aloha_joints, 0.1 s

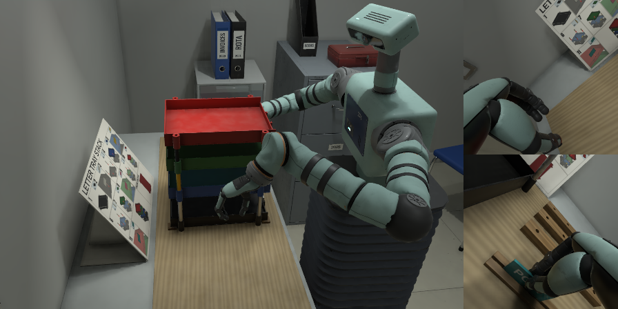R joints 23 55 -27 117 56 -83 67, 470 -267 47, 0 0 -100, 100 7 0, 0, tips 13 33 105, 18 43 106, 3 45 105. L joints 57 86 -37 116 95 -92 84, 497 337 263, 0 -1 -100, -99 -17 0, 28, tips 12 -19 105, 17 -60 105, 3 -59 105. Torso joints 268. Base. Camera 564 1072 888, -7 -85 -53, -100 6 3
[0.990, 1.498, -0.640, 2.031, 1.654, -1.604, 1.463, 0.35, 0.012, -0.019, 0.105, 0.017, -0.060, 0.105, 0.003, -0.059, 0.105, 0.398, 0.954, -0.474, 2.043, 0.981, -1.456, 1.176, 0.00, 0.013, 0.033, 0.105, 0.018, 0.043, 0.106, 0.003, 0.045, 0.105, 0.268, 0.000, 0.000, 0.000]

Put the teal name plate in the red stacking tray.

[0.990, 1.498, -0.639, 2.031, 1.654, -1.604, 1.463, 0.35, 0.012, -0.019, 0.105, 0.017, -0.060, 0.105, 0.003, -0.059, 0.105, 0.419, 0.976, -0.460, 2.071, 1.030, -1.497, 1.200, 0.00, 0.015, 0.048, 0.100, 0.017, 0.037, 0.103, 0.003, 0.043, 0.104, 0.268, 0.000, 0.000, 0.000]
